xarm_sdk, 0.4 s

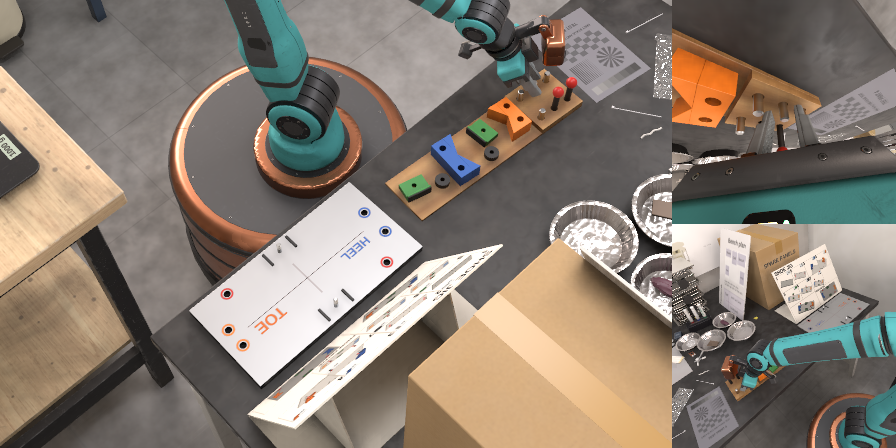R 528 143 39, 47 24 -85, -46 89 0, 28. Camera 861 -1051 1528, -29 42 -86, 85 52 -4
arm.set_servo_cartesian([528.3, 143.5, 39.5, -180.0, 32.2, -152.8])
arm.set_gripper_position(220)

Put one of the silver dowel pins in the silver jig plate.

arm.set_servo_cartesian([527.9, 143.6, 37.3, -180.0, 32.2, -152.8])
arm.set_gripper_position(3)
